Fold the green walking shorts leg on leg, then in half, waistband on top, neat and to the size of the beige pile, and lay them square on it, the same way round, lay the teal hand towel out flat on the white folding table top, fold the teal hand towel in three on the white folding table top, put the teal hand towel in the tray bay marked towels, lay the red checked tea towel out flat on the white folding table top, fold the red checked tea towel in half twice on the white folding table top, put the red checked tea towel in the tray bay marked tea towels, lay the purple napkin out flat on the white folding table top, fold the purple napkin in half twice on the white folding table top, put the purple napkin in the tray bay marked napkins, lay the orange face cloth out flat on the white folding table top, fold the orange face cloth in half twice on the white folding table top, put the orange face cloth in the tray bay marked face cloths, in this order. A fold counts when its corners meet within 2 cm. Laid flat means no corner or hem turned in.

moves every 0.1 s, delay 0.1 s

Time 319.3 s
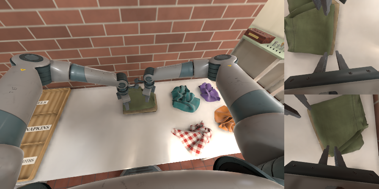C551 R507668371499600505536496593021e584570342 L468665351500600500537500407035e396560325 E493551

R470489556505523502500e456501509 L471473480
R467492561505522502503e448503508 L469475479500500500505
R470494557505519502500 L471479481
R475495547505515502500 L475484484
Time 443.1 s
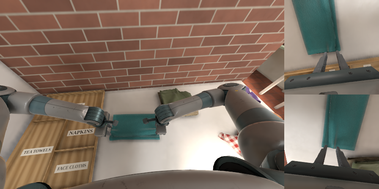C551 R523674313500599510499490599039e604597326 L444674311500599511501511401038e365576302 E493551

hold
hold
R500508503497500500496 L502507503497500500497
R499516508494500500494 L504515507494500500504
R499523511492500500500 L506521511492500500500
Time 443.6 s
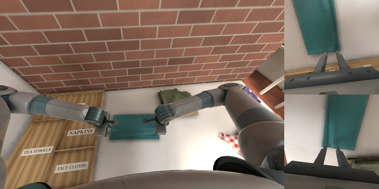C551 R523675314500600509499491600032e605597326 L444676311500600509501509400032e366577303 E493551

R499523512491500501500 L508522512491500500500
R500516509 L506516508
hold
R500503501499500500500
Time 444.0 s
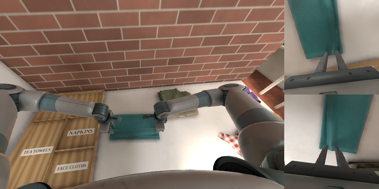C551 R522682317500600500499500600033e605597325 L446682314500600501500501400032e370579305 E493551

hold
hold
hold
R502506499 L500506500
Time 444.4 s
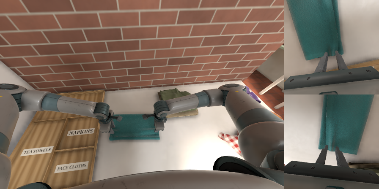C551 R522682318500600500499500600033e605597325 L446682315500600500501500400032e370579306 E493551

R504513499 L500513501
R505518499 L499518500
R504519499 L499518500
R503514500 L499513500
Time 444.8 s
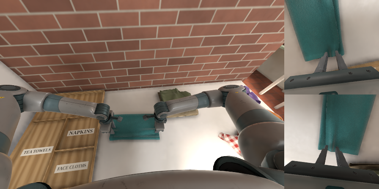C551 R523686317500600500499500600033e605599324 L446685315500600500501500400032e371581305 E493551

hold
R501503499
hold
hold
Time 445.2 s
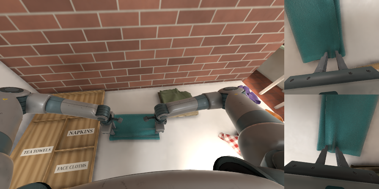C551 R524689318500600500499500600033e606601323 L446689315500600500501500400032e371583305 E493551

hold
R500499499500500500492 L500500499500500500492
hold
hold
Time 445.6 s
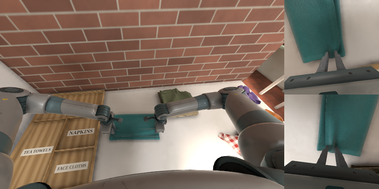C551 R524689317500600500499500600025e606601323 L446689315500600500501500400024e371583305 E493551

L500499499
R500499499500500500492 L500499499500500500492
hold
R500499499500500500497
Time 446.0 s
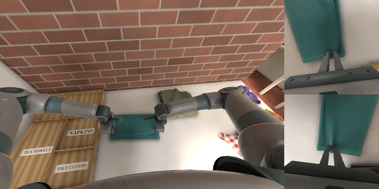C551 R524689317500600500499500600017e606601323 L446689315500600500501500400016e371583305 E493551

hold
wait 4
R500499499500500500505
hold
hold
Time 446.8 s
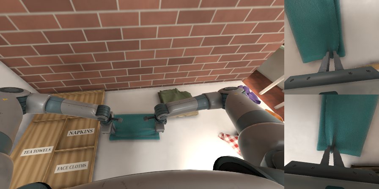C551 R524689317500600499499501600019e606601323 L446689315500600500501500400016e371583305 E493551

R500500499500500500497
hold
hold
hold
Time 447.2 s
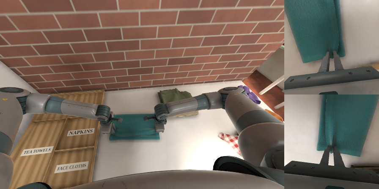C551 R524689317500600499499501600016e606601323 L446689315500600500501500400016e371583305 E493551

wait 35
R500499499501500500493 L500499499500500500492
hold
hold
R500499499500500500500
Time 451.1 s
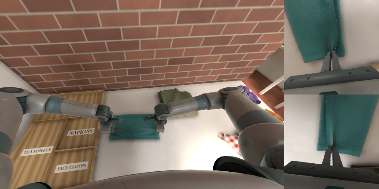C551 R524689317500600500499500600008e606601323 L446689315500600500501500400007e371583305 E493551

hold
R500499500500500500495 L500499499500500500495
hold
hold
hold
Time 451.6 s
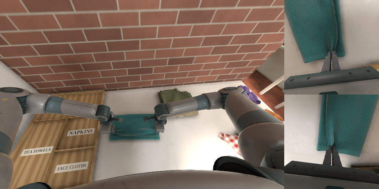C551 R524689318500600500499500600004e605601323 L446689315500600500500500400004e371583305 E493551

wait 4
R500497497 L500497498
R500494494 L500495496
R499492491 L500494493
R499493489e499497503 L499494491
R499495487 L499495489
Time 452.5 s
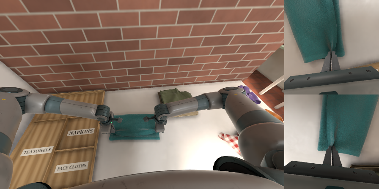C551 R523688316500600500499500600004e605600323 L445688314500600500500500400004e370582304 E493551

R500496486 L498496489
R500498487 L499498490
R500499489 L499499491
R500500492
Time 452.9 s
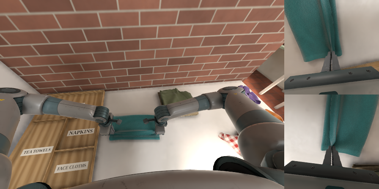C551 R523687313500600500499500600004e605600323 L445687312500600500501500400004e369582304 E493551

L500499496
hold
hold
hold
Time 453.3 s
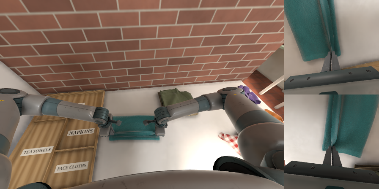C551 R523687311500600500499500600004e605601323 L445687310500600500500500400004e369583303 E493551

R500499498500500500514 L500499498500499500514
R500498497500500500523 L500498497500499500523
R500495497 L500495497
R501490498500500500512 L500490497500500500513e499492502
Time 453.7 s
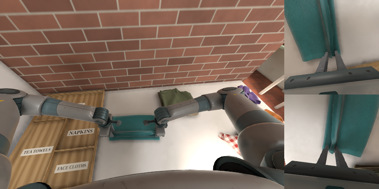C551 R523686311500600500499500600028e605601323 L445686310500600500501500400027e369583303 E493551

R501483499 L500483498e498487503
R501477499 L501477498e497484503
R501474499 L501474498e497483503
R500474500 L501475499
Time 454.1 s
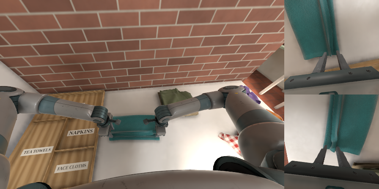C551 R523682311500600500499500600039e605599324 L445682309500600500501500400040e368580304 E493551

R500481499 L500481499
hold
R500495499
hold
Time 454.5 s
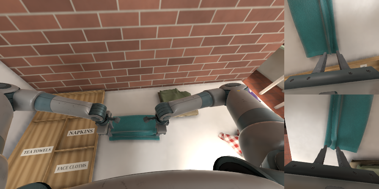C551 R523676311500600500499500600039e606596325 L445676309500600500501500400040e367576304 E493551

hold
hold
R500505504500500500494 L501504501500500500491
R499510508500500500483 L502509503500500500478
R498516511 L502516504
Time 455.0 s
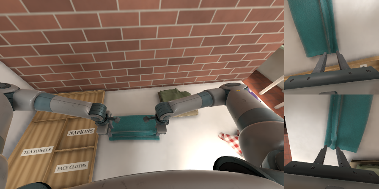C551 R523676311500600500499500600038e606596326 L445676310500600500501500400031e367576304 E493551

R498520511 L501520504
R498521508 L501522502
R498520505 L501522500
R499515502 L500518500501500500500
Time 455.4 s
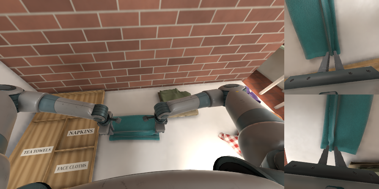C551 R523682314500600499499501600022e605598325 L445682311500600499501499400018e369579304 E493551

R500510501 L500514500
hold
hold
R500501499 L500501499
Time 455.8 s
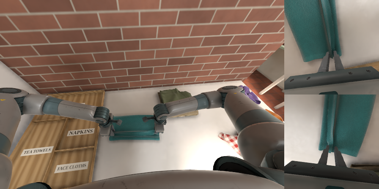C551 R522686315500600500499500600022e605600324 L445687311500600500501500400018e370583304 E493551

hold
hold
hold
R501506498 L500504500
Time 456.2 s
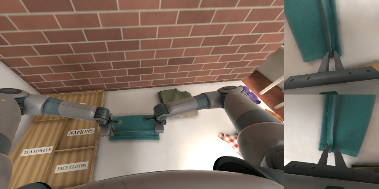C551 R522687315500600500499500600022e604600324 L445688311500600500501500400018e370583304 E493551

R501512498 L500508502
R502515498 L500512502
R501514500 L500512502
R502511499
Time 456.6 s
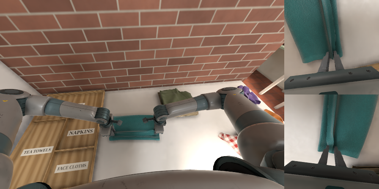C551 R523690315500600500499500600022e604602323 L445691312500600500501500400018e371585304 E493551

R501506499500500500507 L501504500500500500507
R501503498 L500502498
R501502496500500500513 L500502496500500500515
R501501494 L500501494
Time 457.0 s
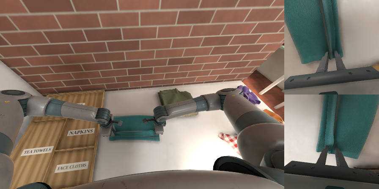C551 R523692315500600499499501600037e604602323 L445692312500600500501500400033e371585304 E493551

R501501493500500500508 L500501493500500500508
R502501491 L499501492
R502501491500500500508 L499501492500500500508
R502501491 L498502491
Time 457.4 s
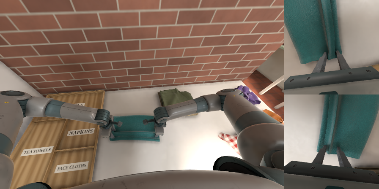C551 R523691313500600500499500600052e605603322 L445692310500600500501500400049e370586303 E493551

R502501492500500500508 L498502491500500500508
R502501492 L498502491
R501502492 L498501492499500500497
R501502493
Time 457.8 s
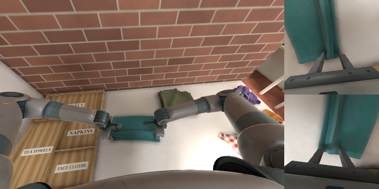C551 R523691311500600500499500600059e605604321 L445692309500600501501501400056e369586302 E493551

hold
hold
hold
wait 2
L500501497499500501505
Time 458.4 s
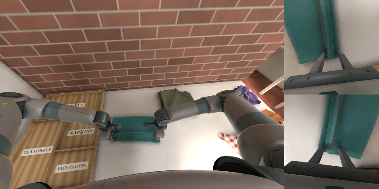C551 R523691311499600500499500600059e605604321 L445692308501600501501501400054e369586302 E493551

hold
L500501498500500500497
hold
L499501498
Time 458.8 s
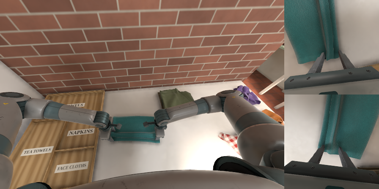C551 R523691311500600500499500600059e605604321 L445692308500600501500501400056e369586302 E493551

hold
R501497498 L499497498e502495504
R501489497 L499490497
R501479498500500500492 L499480498499499501493
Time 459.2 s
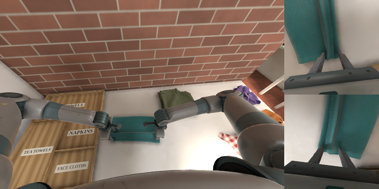C551 R523691311500600500499500600059e605604321 L445691308501600501500501400056e369586302 E493551

R501470501e501482510 L500469500
R500466503500500500490e501479511 L502465503500500500494
R501469505500500500493 L501468504500500500495
R501477505 L500477504
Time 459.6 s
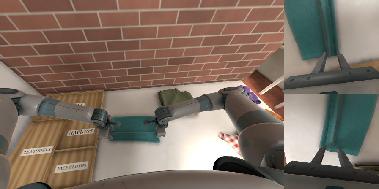C551 R523682311499600500499500600044e606598324 L445682308500600501501501400043e367579303 E493551

hold
L500493501
hold
hold
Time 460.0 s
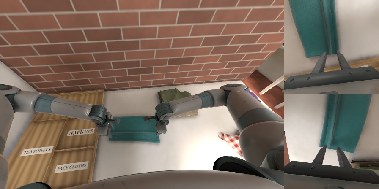C551 R524678312499600500499500600044e606597325 L445678309500600500501500400044e367577303 E493551

hold
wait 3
R500504496500501500478 L501505499500500500479
R501510492500503500460 L502510499500500500460
R502516490500504500460 L502516499500500500467
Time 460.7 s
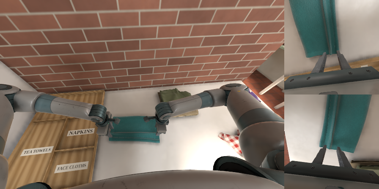C551 R524679312499600500500500600024e606597324 L445679309500600500501500400018e367578304 E493551

R502519490500504500500 L502520499
R502519493500503500500 L501520498
R501518495 L501519497
R500516496 L500516496
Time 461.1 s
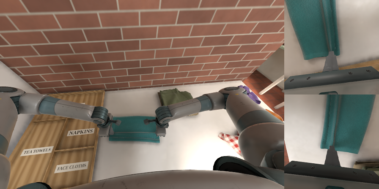C551 R524684310500600500504500600000e606601323 L445684309500600500501500400000e368581304 E493551

R499514495 L500514496
R499513494 L500512494
R500511493 L500512493
R501510494 L499511493
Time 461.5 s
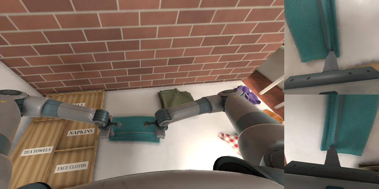C551 R524689308500600500504500600000e606604321 L445689308500600500501500400000e369584303 E493551

R501508494 L498511493
hold
L499503497
hold
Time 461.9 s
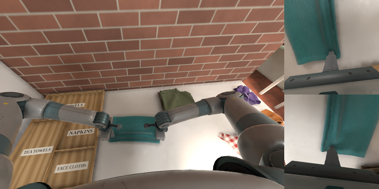C551 R524691307499600500504500600000e606605320 L445691307501600501501501400000e369587302 E493551

hold
hold
hold
R500495498 L499495498
R500488498 L499488498
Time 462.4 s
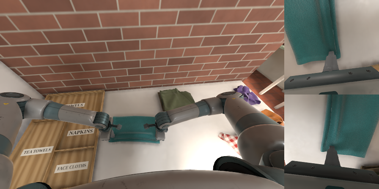C551 R524691307499600500504500600000e606606320 L445691307501600501501501400000e369587302 E493551

R499481499 L500481499
R498476500 L503476501
R493475501 L511473504e507483513
R488476503 L517474507
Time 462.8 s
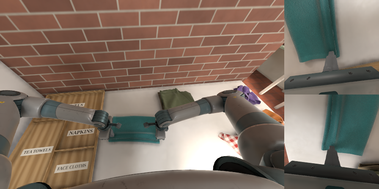C551 R524686307499600500504500600000e606604321 L446686307500600501501501400000e368584302 E493551

R484480504 L520479508
R484485504 L519485508
R488491502
L507496502
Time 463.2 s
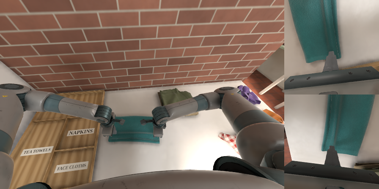C551 R519680308499600500504500600000e602602324 L451680309500600500501500400000e372580307 E493551

L503498500
hold
hold
hold
R503502495502501500515 L496502495501500500515
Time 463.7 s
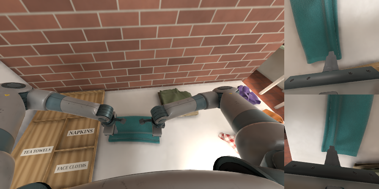C551 R518679308500600500504500600000e600602325 L453679310500600500501500400000e374580309 E493551

R506505489503501500540e501504497 L492505490503500500540
R511510482506501499527e504510492 L486509484506499500527
R514512479507501499514 L484511480507499500514
R513511479507501499500 L484512480507498500500
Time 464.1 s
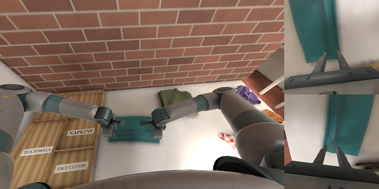C551 R520681305500600504505496600054e601604323 L450681307500600504501504400054e371583305 E493551

R510509482506501500500 L487510483506499500500
R506506488 L491507488
hold
R502501498501500500500
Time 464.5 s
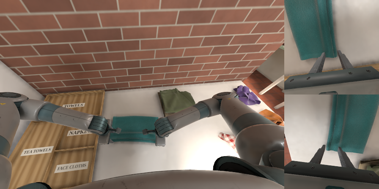C551 R523684300500600510506490599054e602608320 L446684303500600510502510401055e367586301 E493551

R501500499
hold
hold
R502498503500500504500 L498498504501500496500
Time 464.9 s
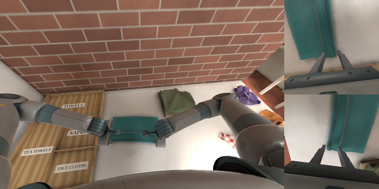C551 R523685300500599510506490599054e602608320 L446685302500599510502510401055e367586300 E493551

R503498508500500509500 L496498509500500491500
R506497514500500514500 L493497516500500485500
R507496518500499518500 L493497520499501481500
R508494521500499521500 L493495523499501478500
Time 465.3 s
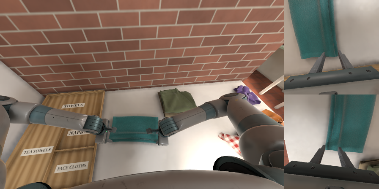C551 R524684303491599510507491599054e609606318 L444684305510599510503509400055e362584296 E493551

R508493523500499523500 L492494526500501476500
R508492523501499524500 L491493528500501475500
R509492523501499523500 L490492528500501476500e479474479
R509492520501499521500 L490492527500500478500e486475489
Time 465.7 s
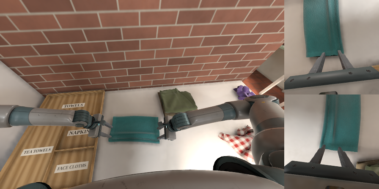C551 R526683310468594509508493599054e627597308 L442683313534594508504507400055e351577285 E493551

R509493518501499519500e533474475 L490492524500500480500e491480493
R508493516501499518500 L491493523501500482500e493490492
R507493515500500516500 L492493521501500484500e493501488
R506494513500500513500 L493494517501499487500
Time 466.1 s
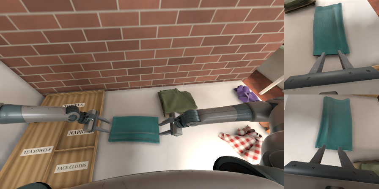C551 R529681316450586509508494600054e639589299 L439681320553584507504505400055e347570281 E493551

R504495508500500509500 L496495510501499491500
hold
hold
L500499499
